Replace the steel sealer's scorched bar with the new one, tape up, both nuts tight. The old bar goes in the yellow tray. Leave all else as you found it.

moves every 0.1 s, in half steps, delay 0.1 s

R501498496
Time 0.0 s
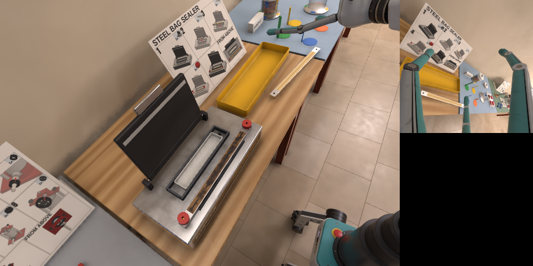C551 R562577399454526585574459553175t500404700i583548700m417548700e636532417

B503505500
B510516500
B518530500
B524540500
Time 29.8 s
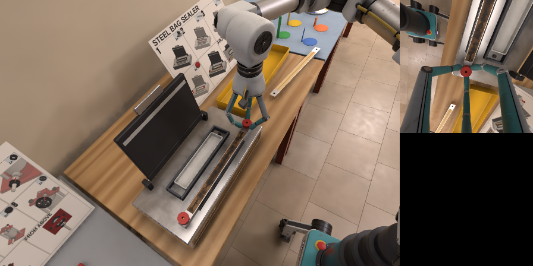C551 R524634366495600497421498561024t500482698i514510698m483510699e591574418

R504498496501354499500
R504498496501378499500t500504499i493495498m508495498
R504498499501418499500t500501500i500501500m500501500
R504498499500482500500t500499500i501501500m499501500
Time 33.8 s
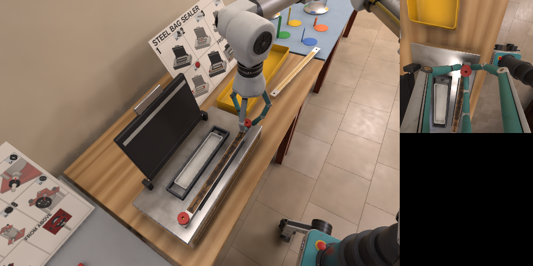C551 R519634360505600502570498429025t500481698i515510698m484509698e593565416

R500498497500354500500i488491495e500520506
R501498496501354501500
R501498496501354501500
R501498496501352501500
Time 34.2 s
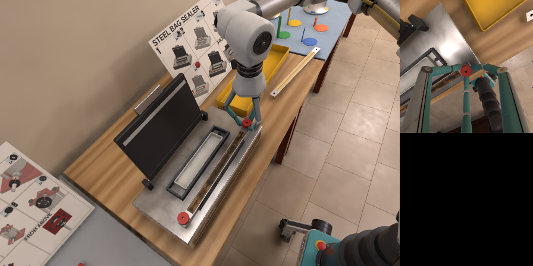C551 R522634359502600505600498499024t500481698i516509698m485510698e592567417

R501498496500352500500e501516504
R500498497500352500500
R501498496500354500500
R501498496500354500500
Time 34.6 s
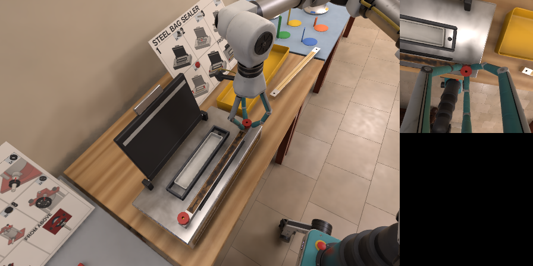C551 R525634360498600505570498571024t500481698i516509698m485510698e592570417

R501498496500354500500i486490495m513491495e506516506
R501498496500354500500
R501498496500354500500
R501498496500352500500e503512503
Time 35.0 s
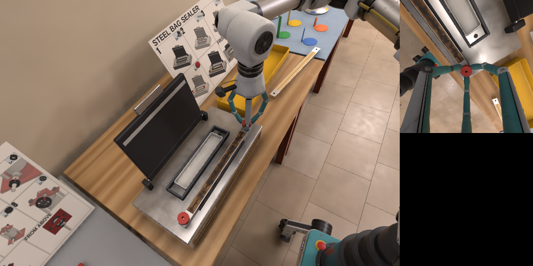C551 R526634363494600502499498600024t500481698i516510698m485510698e592572418

R501498496500352500500
R501498496500352500500
R501498496500354500500
R501498496501354499500
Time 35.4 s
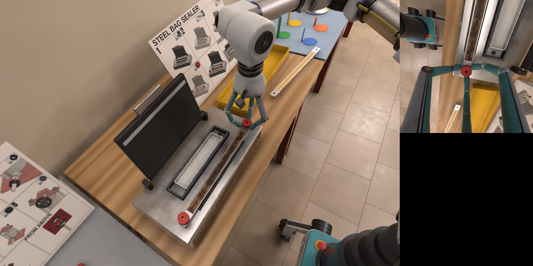C551 R525634366494600497428498569025t500482698i516510698m485510698e591574418

R501498496501354499500e500514503
R501498496500360500500
R503496497500398500500
R503494497500440500500
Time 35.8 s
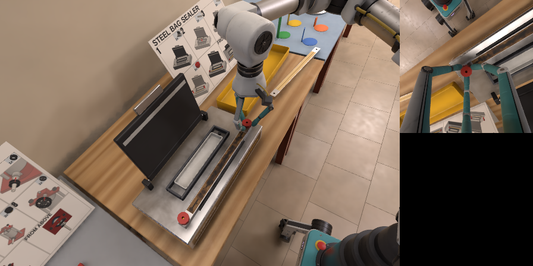C551 R522634367498600495400498499024t500481698i516510698m485510698e591576418

R503488497
R501484496
R501478496
R503476497
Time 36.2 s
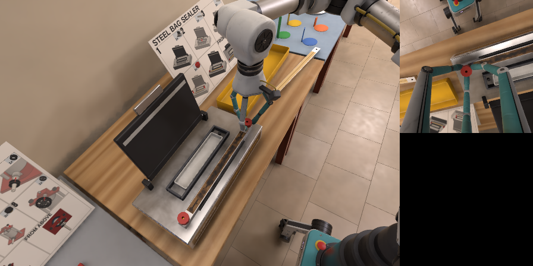C551 R521632367499600494402498481024t500481698i516510698m485510698e591577418

R503478497
R501482499
R500488497
R500490497
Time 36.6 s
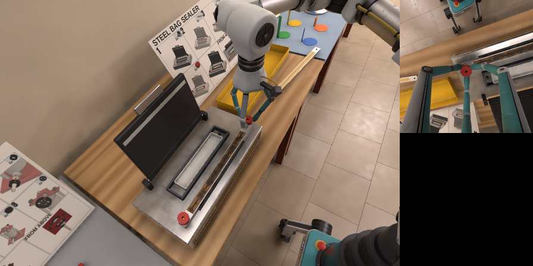C551 R521629367499600494402498481024t500481698i516509698m485510698e591575418

hold
hold
hold
hold
R490498504500518500500
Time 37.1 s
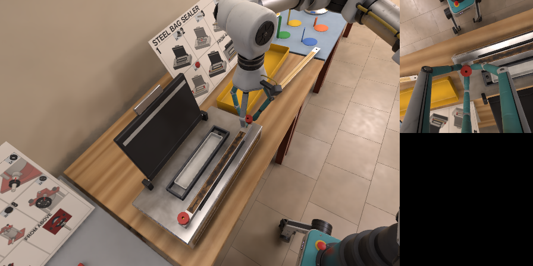C551 R521629367499600494402498482024t500481698i516509698m485510698e591575418

R479498512500538500500
R464500523500562500500e493492496
R456504529500580500500
R453518532500590500500
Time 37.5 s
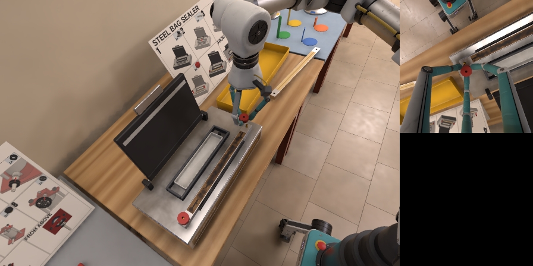C551 R519629370498600494400498502024t500481698i516509698m485510698e590575417

R457532530501592501500
R469544522501578501500
R480546514501558501500
R491538503500534500500
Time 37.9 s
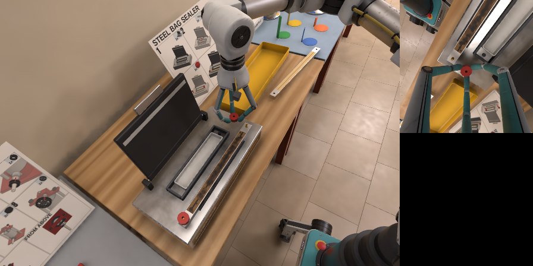C551 R514634374496600496412498547024t500481698i516509698m485510698e587575417

R497530500
R500518497501506501500
R501508499501502501500t500507498i489493496m509493497
Rt500503499i496498499m503498499
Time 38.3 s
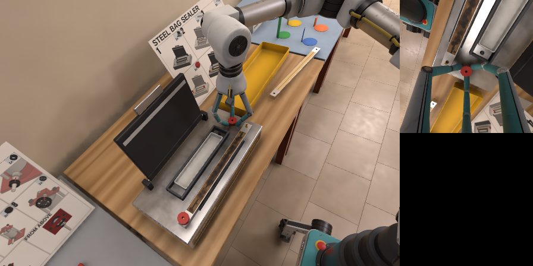C551 R514639374495600497417498556024t500481698i516509698m485510698e587578417

R501498496500500500500t500499500i501500500m500501500
Rt500499500i501501500m499501500
Rt500498500i502501500m499501500
Rt500498500i502501500m498501500
Rt500495500i505503500m495503500
Rt500495501i505503501m494503501
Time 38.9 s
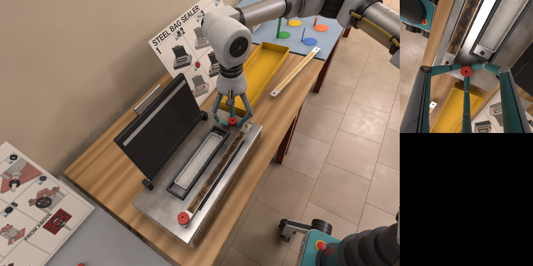C551 R514639374495600497418498557031t500478698i519511699m482512699e587578417

Rt500496501i504502501m495502501
Rt500498501i502501501m497501501
Rt500499500m498500500
Rt500499500i501501500
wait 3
R501484499
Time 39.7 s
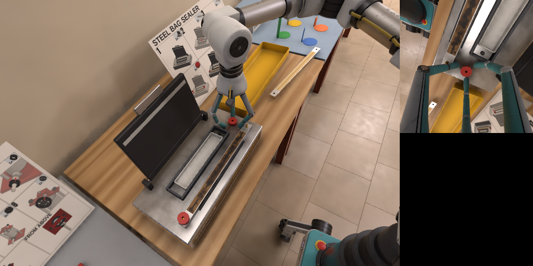C551 R514639374495600497417498556044t500472699i524514700m476514699e587578417

R500470497500504500500
R500448494500526500500
R499434490500556503500e504464496
R496418479501592513500
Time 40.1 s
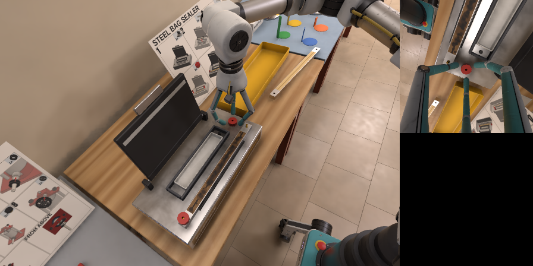C551 R514635374495600497421498561044t500472699i524514700m476514699e587577417

R492412463501618527500
R483420436497634537500
R472436413491642542500
R462458395478644541500e473462478
